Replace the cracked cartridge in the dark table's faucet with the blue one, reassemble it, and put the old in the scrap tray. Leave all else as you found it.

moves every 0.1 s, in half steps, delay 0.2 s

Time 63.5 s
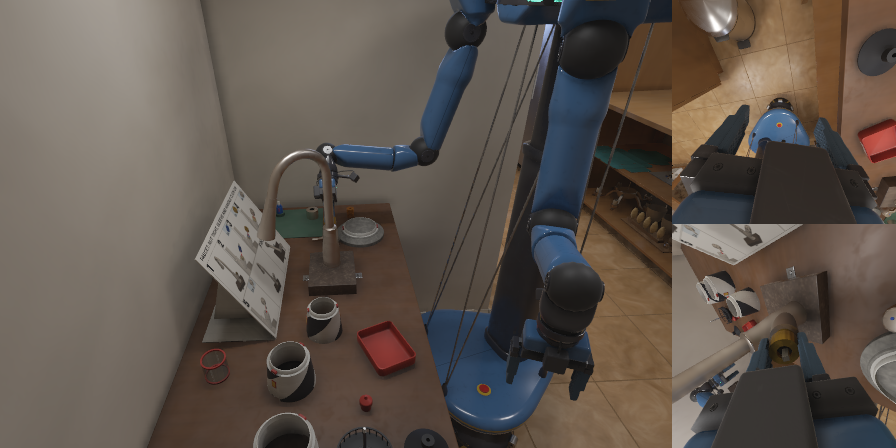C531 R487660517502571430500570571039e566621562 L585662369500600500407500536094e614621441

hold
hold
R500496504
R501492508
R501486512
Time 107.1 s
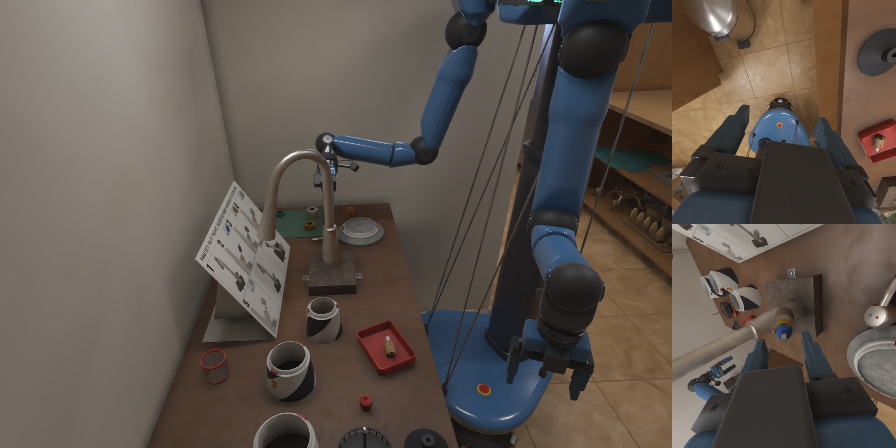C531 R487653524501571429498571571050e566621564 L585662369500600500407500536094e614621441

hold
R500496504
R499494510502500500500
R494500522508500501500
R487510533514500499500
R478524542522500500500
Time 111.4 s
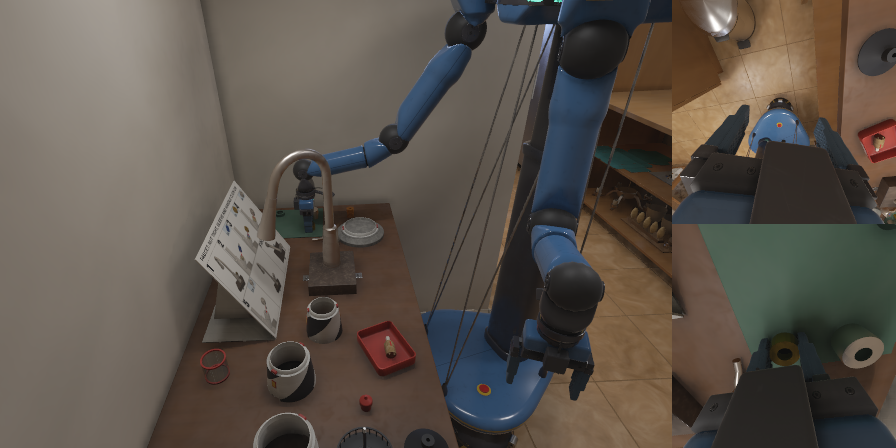C531 R465694566500600500498500600039e541610565 L585662369500600500407500536094e614621441

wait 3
R500490502500494500500
R502480502500490500500
R502470502500484500500
R502462500500478500500
R502462498500474502500
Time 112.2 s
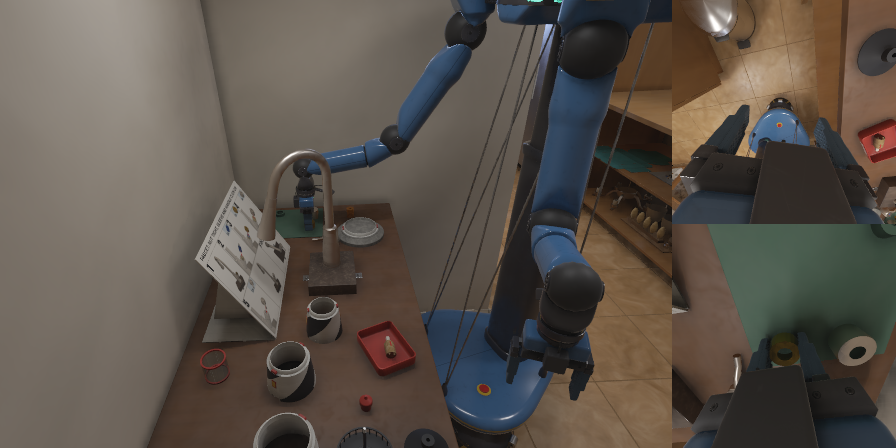C531 R465690567500600500490500600039e543611565 L585662369500600500407500536094e614621441

R502468494500470506500
R503476490499468508500
R503482486499468512500
R505484482497468514500
R506486480497466514500
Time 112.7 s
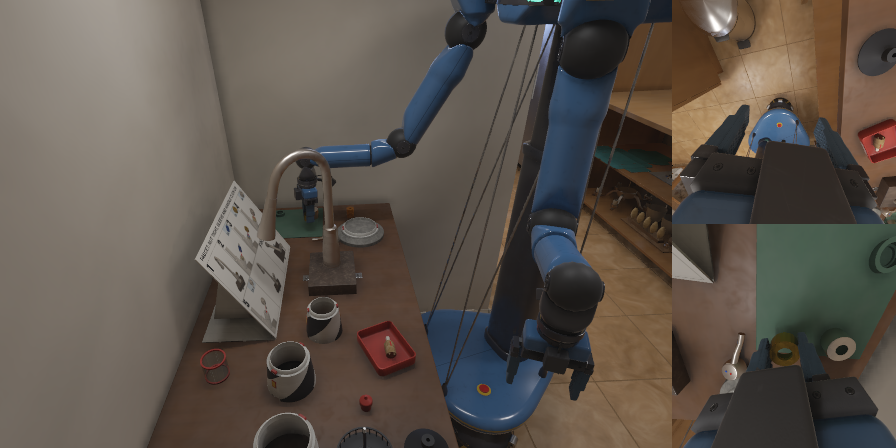C531 R466682565493600499463499593039e549614564 L585662369500600500407500536094e614621441

R507486483497466514500
R507484483497466514500
R507484483497466514500
R508486481497466514500
R510490481497466514500
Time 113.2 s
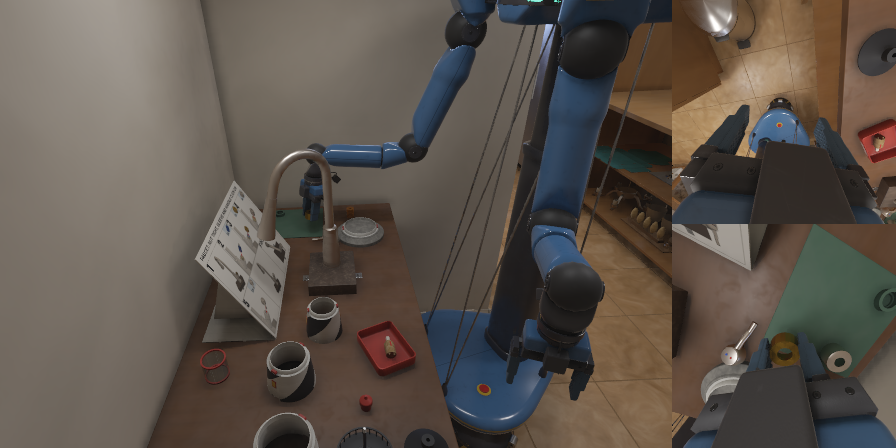C531 R468678560482598491435494576039e559618564 L585662369500600500407500536094e614621441

R510488481497466514500
R508486481497466514500
R508484481497466514500
R508484479497466514500
R508484479497466514500
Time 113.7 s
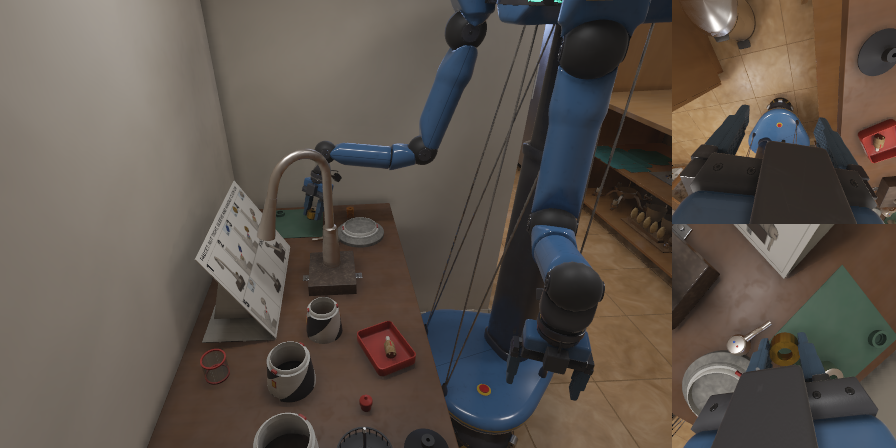C531 R470674554473595481415486551039e566621564 L585662369500600500407500536094e614621441

R510484481497466514500
R510484481497466514500
R509486483497468514500
R507486483497468514500
R507484483497466516500
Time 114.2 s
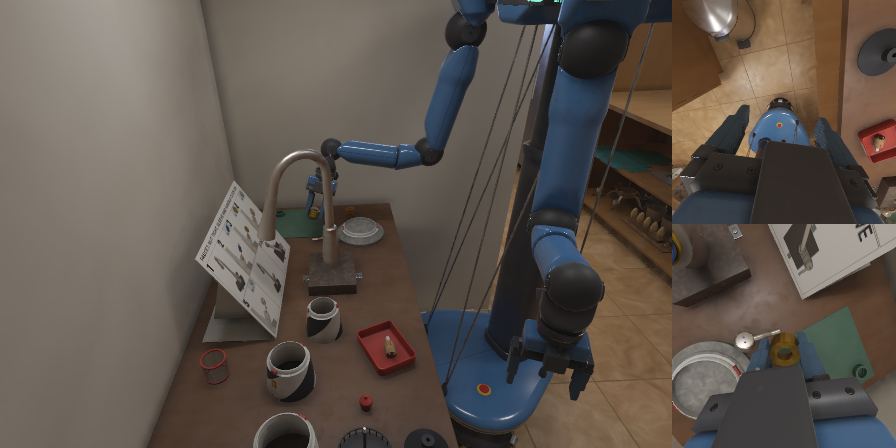C531 R473670549469590469406475522039e571622564 L585662369500600500407500536094e614621441

R512486481497466514500
R512486479497466514500
R510482479497466514500
R510484481497466514500
R510486481497466514500
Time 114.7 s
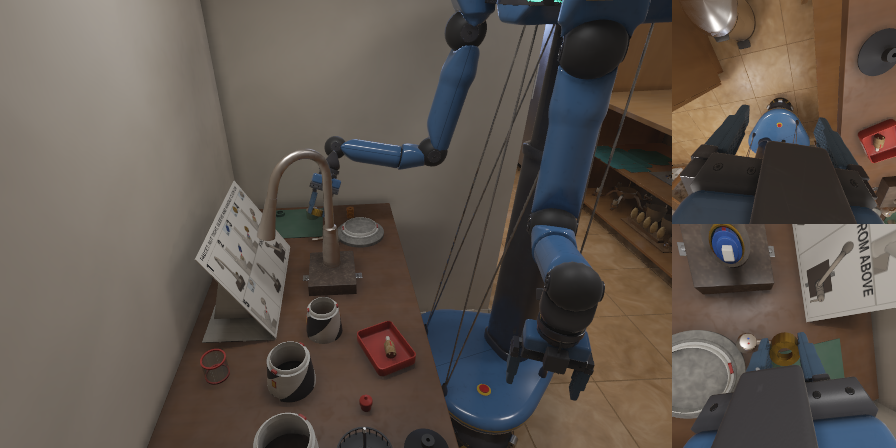C531 R475666543469585457408462492039e573622564 L585662369500600500407500536094e614621441

R512486481497466514500
R512486481497466514500
R512486481497466514500
R512484481497466514500
R514484481497466514500
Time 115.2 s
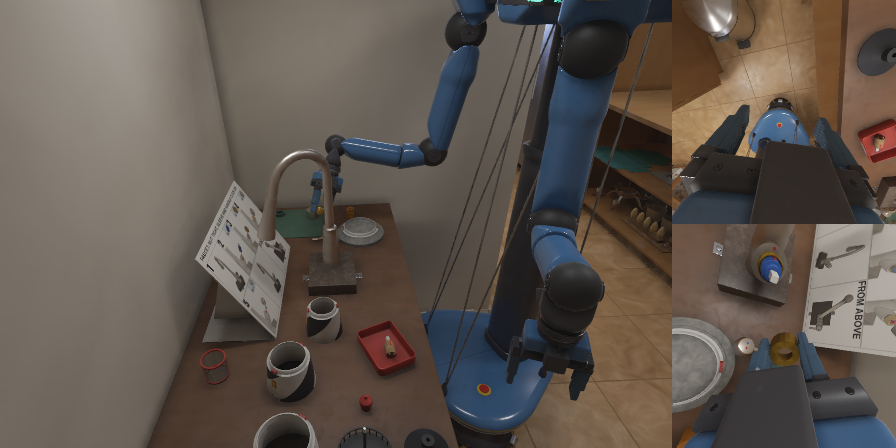C531 R478662538474579445421450464039e573622565 L585662369500600500407500536094e614621441

R516484481497466514500
R514484481497466514500
R512484481497466514500
R512484481497466514500
R511484483497466514500
